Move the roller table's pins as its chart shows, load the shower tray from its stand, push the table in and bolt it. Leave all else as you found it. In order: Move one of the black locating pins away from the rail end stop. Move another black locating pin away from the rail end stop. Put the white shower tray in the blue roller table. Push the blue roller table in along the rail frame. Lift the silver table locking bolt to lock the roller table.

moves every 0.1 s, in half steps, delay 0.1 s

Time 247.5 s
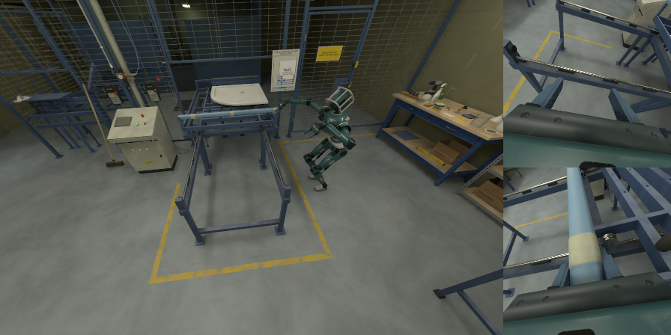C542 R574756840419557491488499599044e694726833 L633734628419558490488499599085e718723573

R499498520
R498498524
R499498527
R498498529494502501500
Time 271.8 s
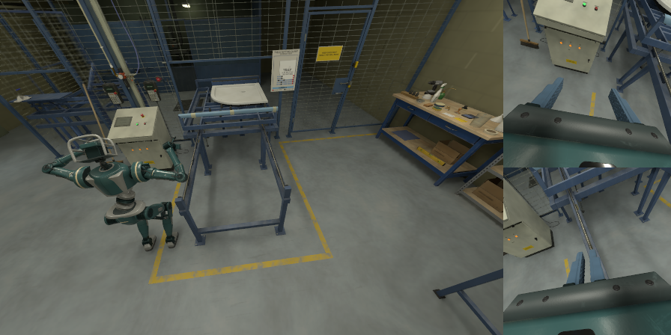C542 R315735595502561579600502496011e346747500 L135733592489558581599499514085e082723506

B517497498
B522496497
B528496497
B533495496
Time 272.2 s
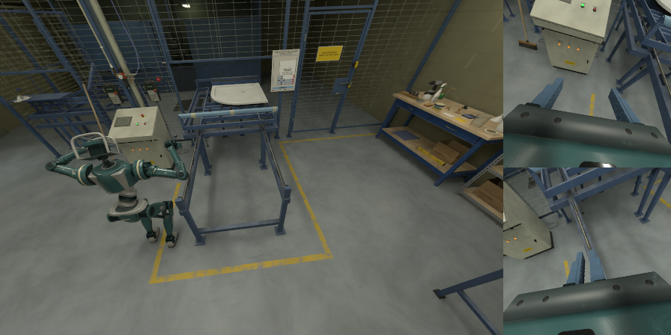C542 R316735602502561579600502495011e347747506 L136733600490558581599499513085e082723513

B538494495
B542492495
B547492495
B551491494
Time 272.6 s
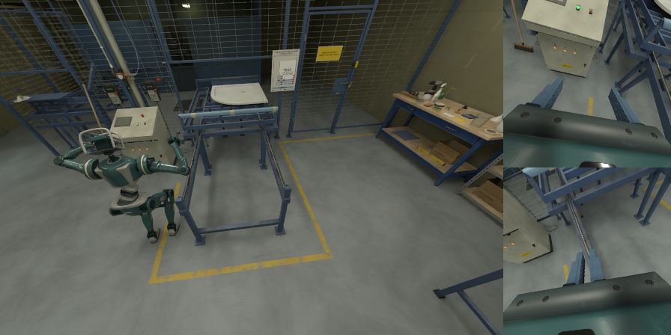C542 R318735618503561579600503494011e347747521 L138733619491557581599499512085e083723531

B555490493
B559490493
B562490493
B565489493
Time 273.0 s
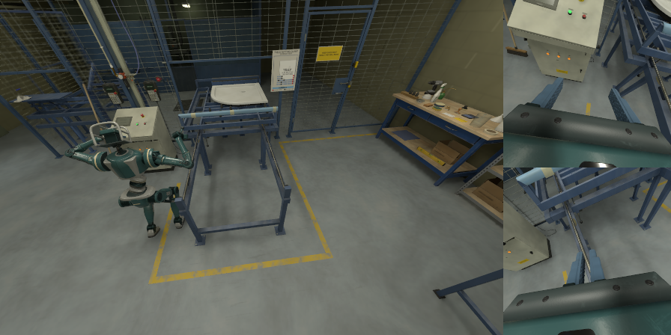C542 R322735641505561579600503492011e349747542 L142733645492557581599499510085e085723558

B567488492
B569488492
B570488492
B572487492
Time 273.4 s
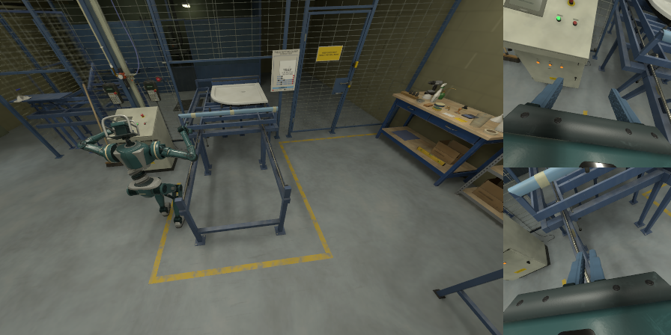C542 R327735669507561579599503490011e351747569 L147733677494558582600499508085e087723591

B572487491
B572487491
B572488491
B571488492
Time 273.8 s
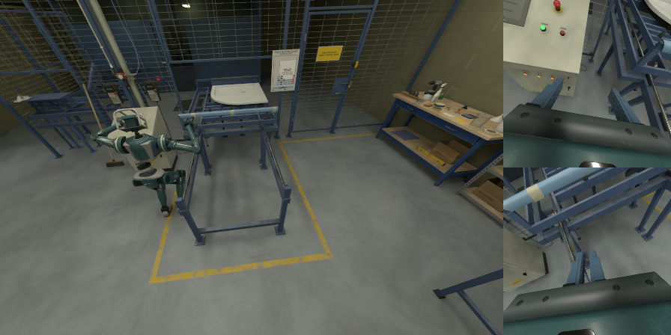C542 R333735698509561579599502487011e355747598 L153733711496558582600499505085e092723626

B570488492
B568488492
B565488492
B563489493
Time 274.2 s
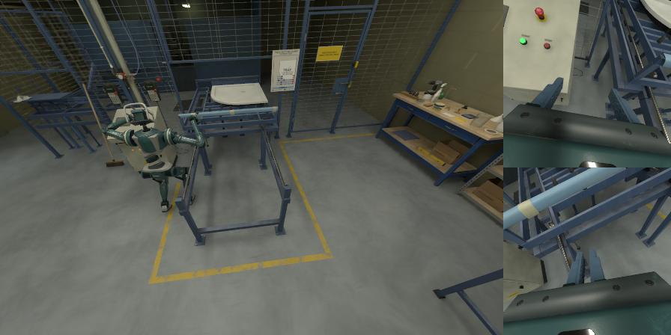C542 R339735726511561578599502484011e359747625 L160734744498558582600499503085e096723661

B560490493
B557490493
B553491494
B549492495
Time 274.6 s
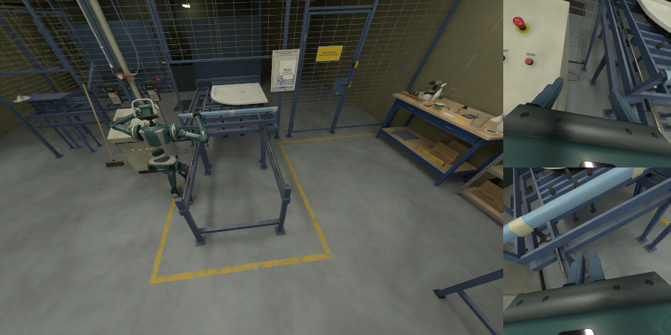C542 R345735749512561578598502482011e363747649 L166734772500558582600499500085e101723690

B545492495
B540493495
B535494496
B530495496
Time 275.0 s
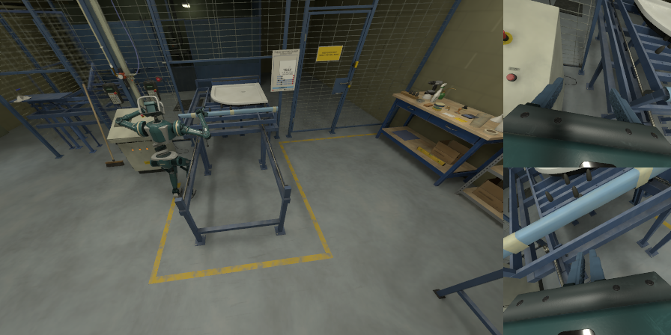C542 R350735767514561578598503481011e366747667 L171734791501558582600499499085e105723712

B524496497
B519497498
B513498499
B508499499
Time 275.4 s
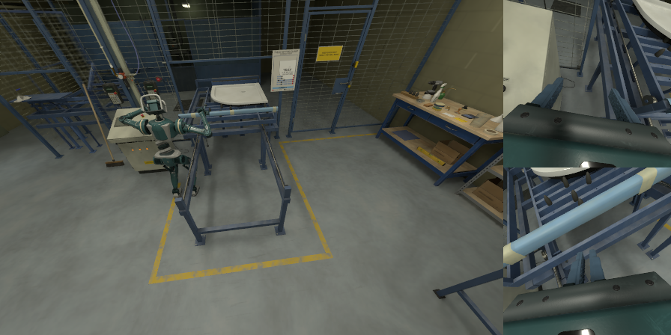C542 R352735776514561578598503480011e368747677 L174734802502558582600499498085e107723725

hold
hold
hold
hold
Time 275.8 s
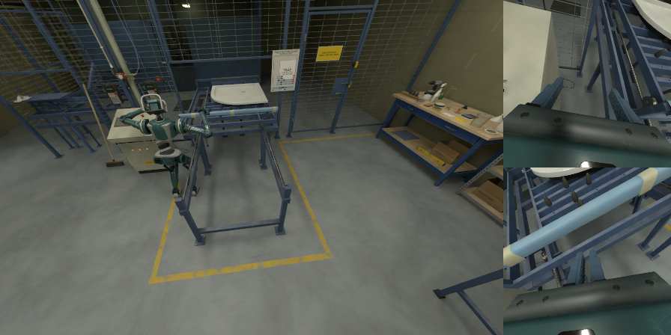C542 R353735777514561578598502480011e368747679 L174733803502558582600499498085e108723727

hold
R500502500 L500502500
R500512500e500512500 L500512500e500512500
R500526500e500526500 L500526500e500526500
R500540500e498538499 L500540500e500538500
R500550500e498542493 L500550500e498542499
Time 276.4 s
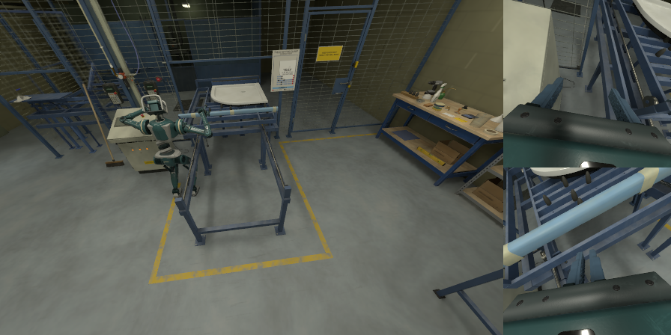C542 R353737777514561578598502480011e368750679 L174736803502558582600499498085e108725727

R500546500e498542496 L500546500e498542499
R500538500e500538500 L500538500e500538500
R500536500e500538500 L500538500e500538500
R500536500e502536501 L500534500e500536500
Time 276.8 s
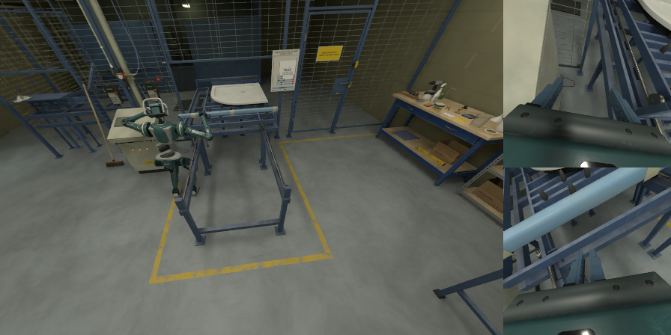C542 R353747777514561578598502480011e368759678 L174745803502557582600499498085e107734726

R500540500e500540500 L500540500e500540500
R500540500e500540500 L500540500e500540500
R500536500e500538500 L499538502e500538500
R500534500e502536501 L500534500e500536500
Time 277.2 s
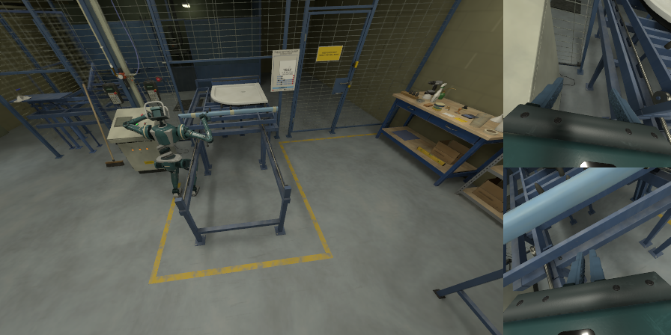C542 R353755777514561578598502480011e368768678 L174754803502558582600499498085e107743726

R500534500e502538504 L500534500e502538501
R500524500e504532508 L500524500e500532503
R500510500 L500510500
hold
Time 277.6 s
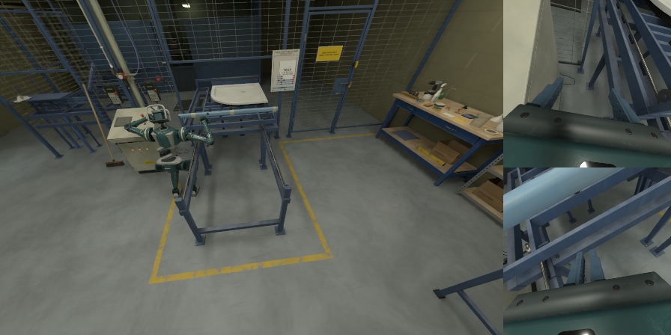C542 R353763777514561578598503480011e368775679 L174762803502558582600499498085e108751727

hold
hold
hold
R495512506497498500500
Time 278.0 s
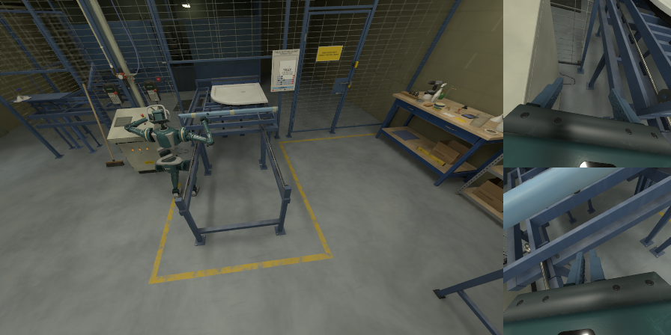C542 R353763777514561578598503480011e368776679 L174762803502558582600499498085e108751727

R489526514496494502500
R480548528492488504500
R471568536488482506500
R464584538485480506500
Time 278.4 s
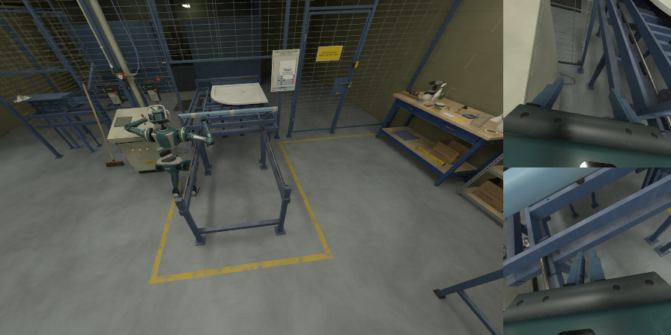C542 R349771781508565575599504486011e368775679 L174762803502558582600499498085e108751727

R463592534485480509500e504490514
R463598527485482509500e504494514
R463598517487482510500
R465600508486484512500
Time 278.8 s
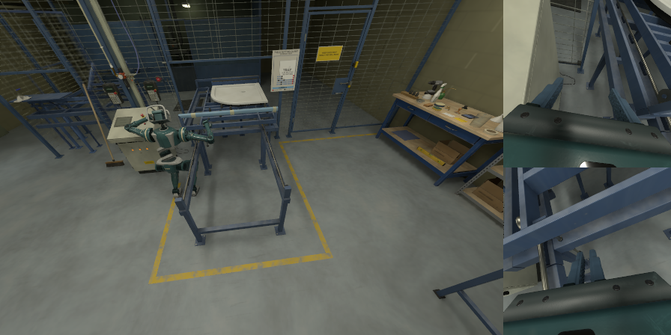C542 R341792788494574567600509500011e369772682 L174762803502558582600499498085e108751727

R466602501487486513500
R467604494487488513500
R468602485487490513500
R469598478487492513500
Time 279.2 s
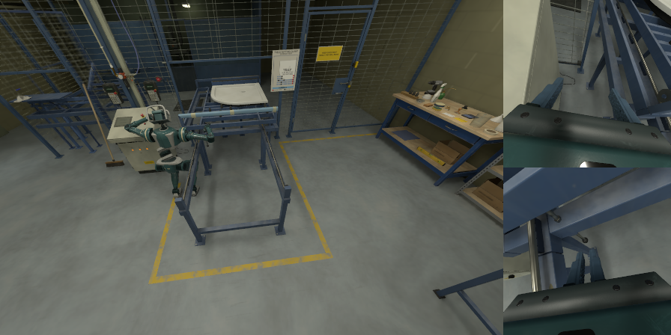C542 R335812788482578559598517508011e370769684 L174762803502558582600499498085e108751727

R471598472487494513500
R473596466487494513500
R475594457488496511500e505482519
R476592450488498511500e505480522
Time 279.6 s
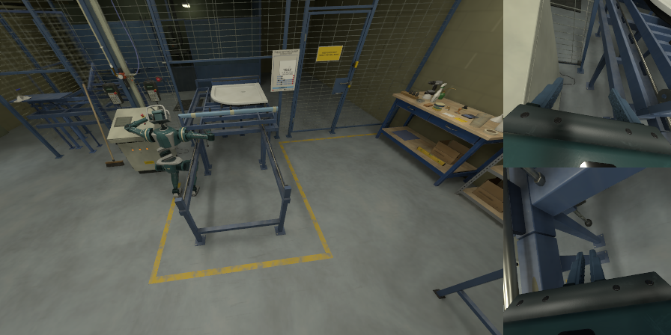C542 R328833782471581550595527511011e371767687 L174762803502558582600499498085e108751727

R477588448488498511500e503488525
R484580462494496508500
R493572479502496504500
R504560514512492497500
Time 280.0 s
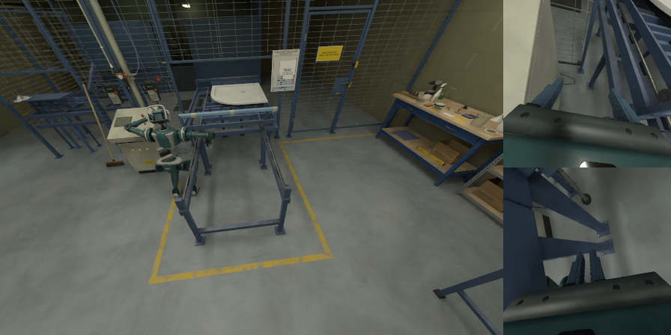C542 R323855772463582544593536512011e371764693 L174762803502558582600499498085e108751727

R513548544522490492500
R515538561529488490500
R512532566532486489500e492538542 Le502500501
R506528563530484488500
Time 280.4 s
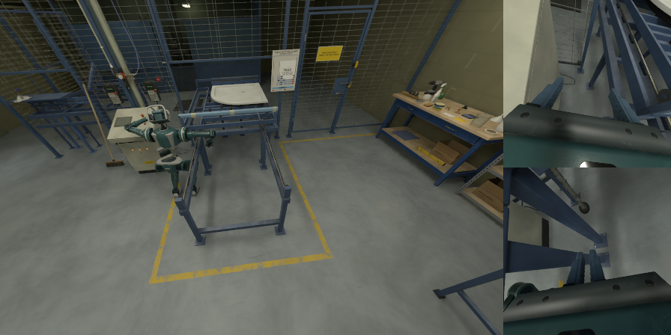C542 R325865781462575554593528525011e371766706 L174762803502558582600499498085e108751727

R504532562533482488500
R497526559534482489500e486552527
R494520552532484489500
R489520542527484491500
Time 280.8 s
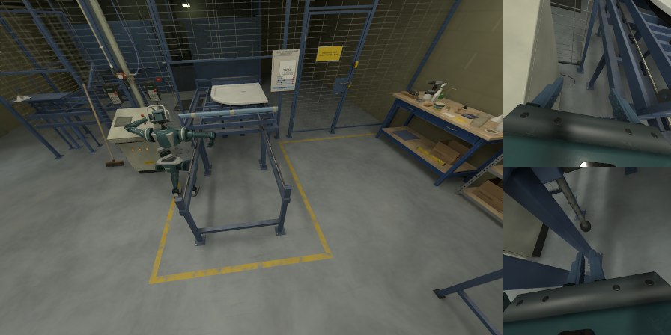C542 R324871793460564566590513543011e368776713 L174762803502558582600499498085e108751727

R486514540526484493500
R487512526519486495500
R492506514512492497500
R497502507
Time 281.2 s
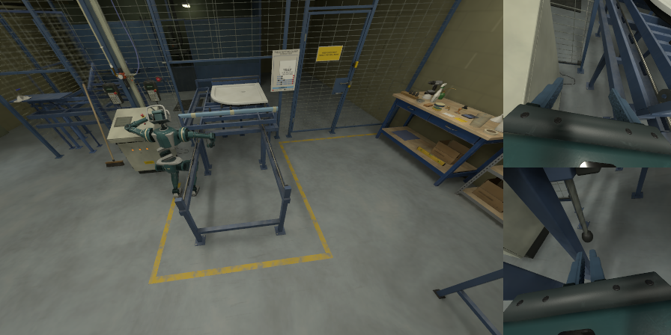C542 R322874801454554571584501554011e365784719 L174762803502558582600499498085e108751727

hold
R500500500500500500500
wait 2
R500508503
R497518507
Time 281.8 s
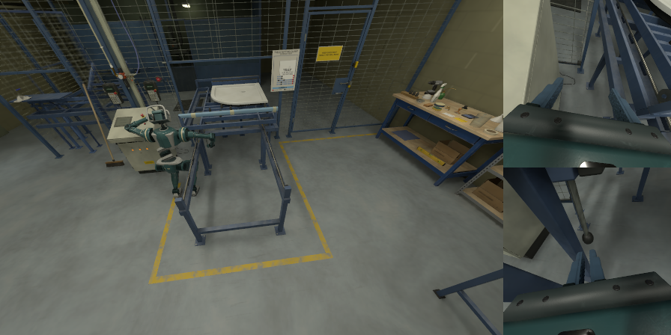C542 R321874801454553571584500554011e364785720 L174762803502558582600499498085e108751727

R492536514
R488550518
R487560523
R486562524
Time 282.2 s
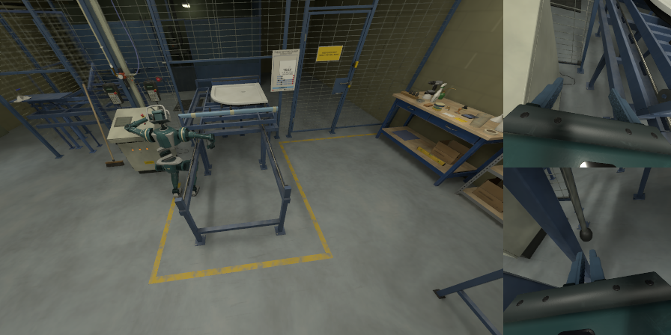C542 R319882804454553571584500554011e360790724 L174762803502558582600499498085e108751727

R486564524
R487564526
R486560527
R484554526
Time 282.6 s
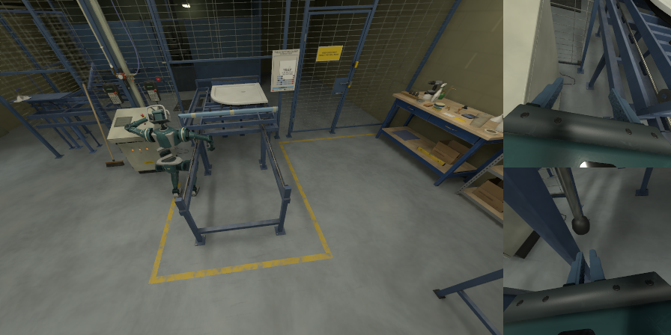C542 R316897810454553571584500554011e350801733 L174762803502558582600499498085e108751727

R482540529
R479524532
R478512537
R477504538
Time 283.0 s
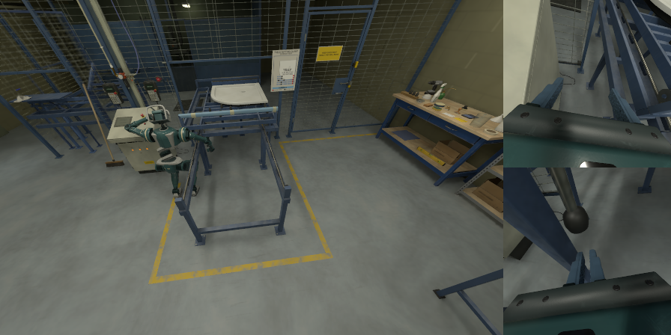C542 R311905816454553571584500554011e337810739 L174762803502558582600499498085e108751727

R477502535
R481502531
R486502524
R492500517
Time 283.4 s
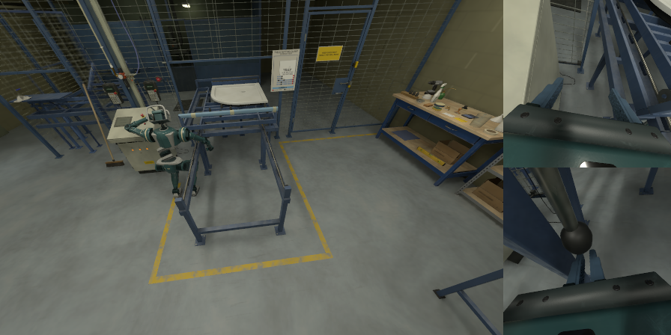C542 R307905824454553571584500554011e329813743 L174762803502558582600499498085e108751727

R497500507
hold
hold
hold
R500498500
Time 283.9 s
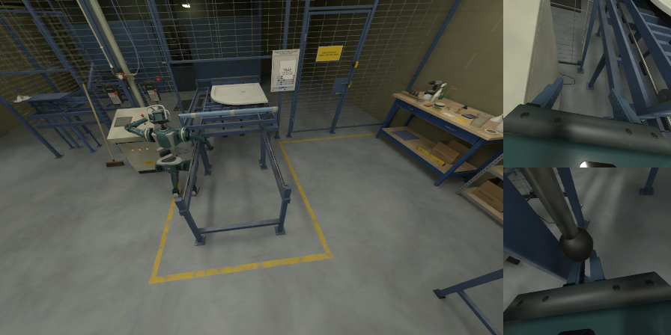C542 R306905825454553571584500554011e326814744 L174762803502558582600499498085e108751727

R500494500
R500490500
R500488500
R500488500
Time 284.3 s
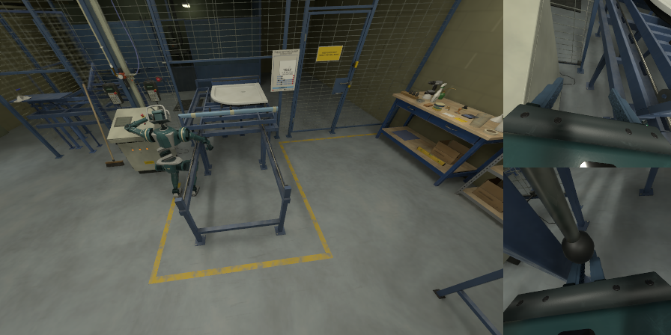C542 R306904825454553571584500554011e328812744 L174762803502558582600499498085e108751727

R500488500
R500488500
R499488502
R500488500
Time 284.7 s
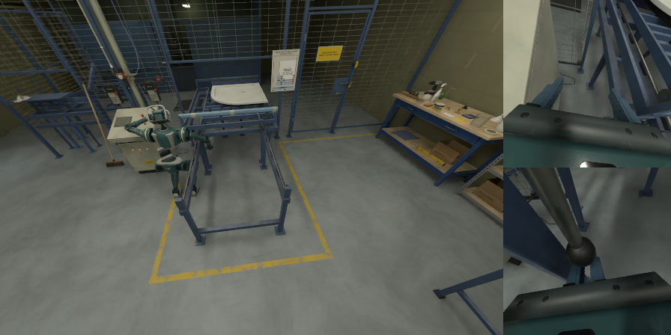C542 R306901825454553571584500554011e332810744 L174762803502558582600499498085e108751727

R500488500
R500484503
R499480504
R499476504
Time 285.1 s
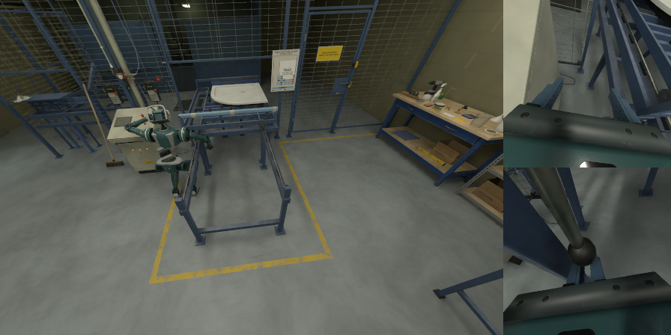C542 R306900825454554571584500554011e334808744 L174762803502558582600499498085e108751727

R498476506
R498480506
R498480506
R498480506
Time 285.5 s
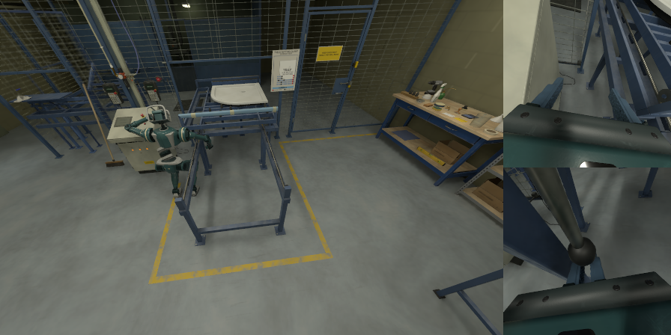C542 R306897825454554571584500554011e337806743 L174762803502558582600499498085e108751727

R498480506
R498480506
R498478506
R496478505
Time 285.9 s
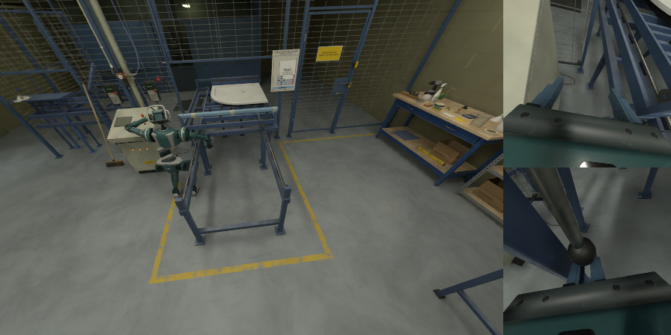C542 R306895825454554571584500554011e339804743 L174762803502558582600499498085e108751727

R496480505
R496480505
R496480505
R496480505
